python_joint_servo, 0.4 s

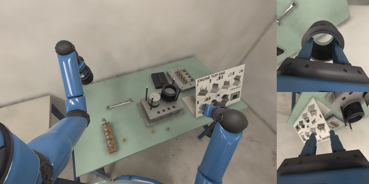R joints 8 0 142 0 -100 0, 490 -271 328, 67 -9 -74, 14 99 1, 40. L joints 23 37 94 0 -112 -38, 623 445 328, 30 13 -94, 23 95 21, 53. Torso joints 802. Base. Camera 108 14 881, 61 10 -79, 17 -99 0
right.servo_j([0.138, 0.008, 2.485, 0.003, -1.753, 0.007])
right.gripper.move(0.040)
left.servo_j([0.399, 0.649, 1.642, -0.006, -1.949, -0.671])
left.gripper.move(0.053)
torso.move(0.802)
base.move(0.000, 0.000, 0.000)

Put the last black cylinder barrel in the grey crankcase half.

right.servo_j([0.147, 0.004, 2.485, 0.011, -1.750, 0.002])
left.servo_j([0.395, 0.648, 1.664, -0.009, -1.959, -0.669])
left.gripper.move(0.072)
base.move(-0.002, 0.000, 0.002)
